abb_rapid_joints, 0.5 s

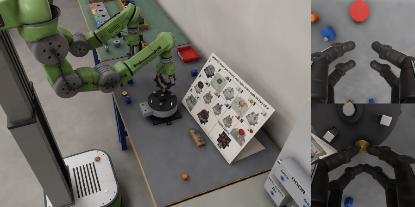R joints -13 6 50 52 126 140 4, 546 -88 109, 1 -1 -100, -72 70 -1, 11, tips 18 -13 145, 18 13 145, -18 5 145, -18 -5 145. L joints 0 -9 50 77 105 165 -18, 480 196 120, 1 0 -100, 55 83 0, 25, tips 19 21 147, 18 -20 146, -18 -21 147, -18 21 146. Torso joints 798. Base. Camera 135 -1057 1012, 25 67 -70, 94 -35 -1
T_ROB_R: MoveAbsJ [-13.4,6.2,50.5,52.2,125.8,139.5,3.6], vmax, fine, tool0;
T_ROB_R: g_MoveTo 10.5;
T_ROB_R: Set_thumb [18.2,-13.1,144.8];
T_ROB_R: Set_index [18.4,13.4,144.8];
T_ROB_R: Set_middle [-18.4,5.4,145.3];
T_ROB_R: Set_ring [-18.4,-4.8,145.5];
T_ROB_L: MoveAbsJ [-0.4,-8.5,50.4,76.6,104.9,164.8,-18.4], vmax, fine, tool0;
T_ROB_L: g_MoveTo 25.0;
T_ROB_L: Set_thumb [18.6,20.6,146.6];
T_ROB_L: Set_index [18.4,-20.4,146.1];
T_ROB_L: Set_middle [-18.4,-20.8,146.7];
T_ROB_L: Set_ring [-18.4,20.8,146.4];
Set_torso [797.7];
Set_base [0.0,0.0,0.0];

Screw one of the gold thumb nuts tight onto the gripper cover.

T_ROB_R: MoveAbsJ [-12.4,7.6,45.3,55.4,127.1,138.7,20.2], vmax, fine, tool0;
T_ROB_R: g_MoveTo 0.0;
T_ROB_R: Set_thumb [18.3,5.6,135.5];
T_ROB_R: Set_index [18.4,-14.8,129.6];
T_ROB_R: Set_middle [-18.4,-22.8,127.3];
T_ROB_R: Set_ring [-18.4,23.1,127.4];
T_ROB_L: MoveAbsJ [-0.4,-8.2,50.6,76.1,104.7,165.0,-18.4], vmax, fine, tool0;
T_ROB_L: g_MoveTo 25.1;
T_ROB_L: Set_thumb [18.6,20.5,146.7];
T_ROB_L: Set_index [18.4,-20.8,146.2];
T_ROB_L: Set_middle [-18.4,-21.0,146.2];
T_ROB_L: Set_ring [-18.4,21.1,146.5];
Set_torso [796.5];
Set_base [0.1,0.1,0.0];
